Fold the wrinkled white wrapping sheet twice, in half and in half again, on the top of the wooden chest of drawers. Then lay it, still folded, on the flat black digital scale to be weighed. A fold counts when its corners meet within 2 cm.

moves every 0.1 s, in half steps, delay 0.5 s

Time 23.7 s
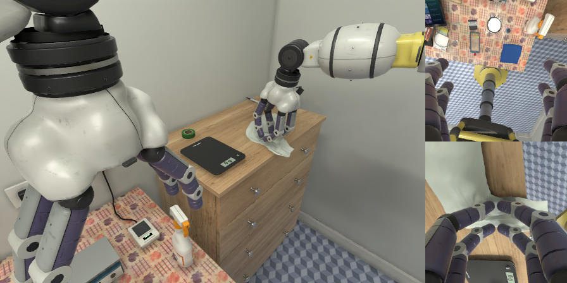C532 R561621463489598517552520417004t530485735i529514735m471515735r471485734e659528373 L469575304500600500561500580202t529617735i529383734m471383734r471617734e394536226

hold
hold
hold
R511488485512500508500t500488500i500512500m500512500r500488500
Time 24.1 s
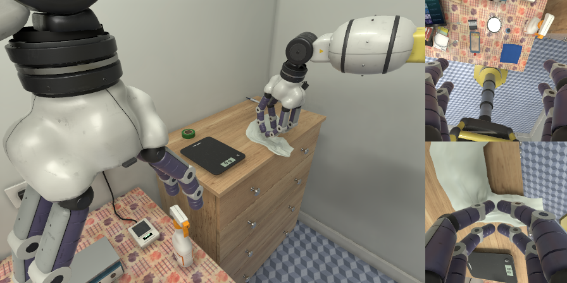C532 R562615462487597521552525418004t530485735i529514735m471515735r471485734e665525371 L469575304500600500561500580202t529617735i529383734m471383734r471617734e394537226

R524474467524500515500t500476500i500524500m500524500r500476500
R536466450531500519500t500469500i500532500m500531500r500469500
R536474446528500520500e632516457
R533488447524498520500m500513500
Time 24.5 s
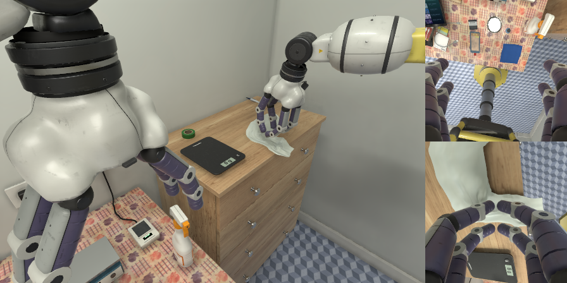C532 R562615462487597521552524418004t530485735i529514735m471515735r471485734e664526371 L469575304500600500561500580202t529617735i529383734m471383734r471617734e394537226

R534494450525498518500
R534500450525498518500
R530506448525498518500
R531516452523498517500e593594465
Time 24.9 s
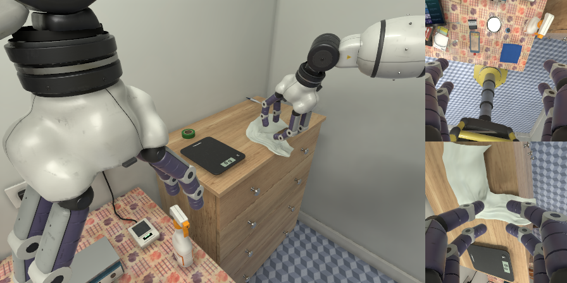C532 R567610455478590539548544424057t529458735i529540735m471540735r471460734e682524364 L470575304500600501561499579202t529617735i529383734m471383734r471617734e394537226

R532524455525500518500
R531530457525500518500
R526534461525498518500
R521548468525498518500
